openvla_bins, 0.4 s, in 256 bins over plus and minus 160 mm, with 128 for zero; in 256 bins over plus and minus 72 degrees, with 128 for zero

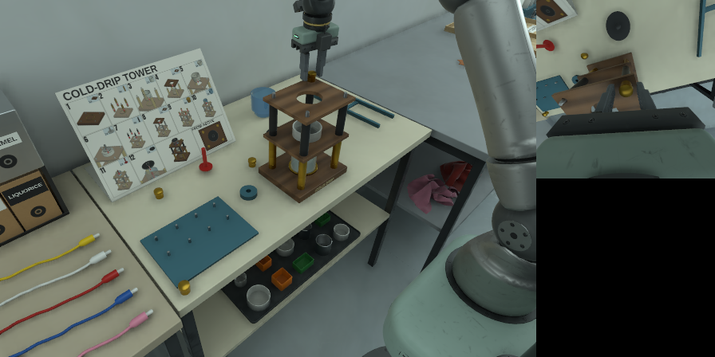R 115 -277 950, -1 75 67, 86 -34 39, 39. Base. Camera 690, 1 -75 -66

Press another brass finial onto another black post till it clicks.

117 108 102 128 127 127 90 128 128 128
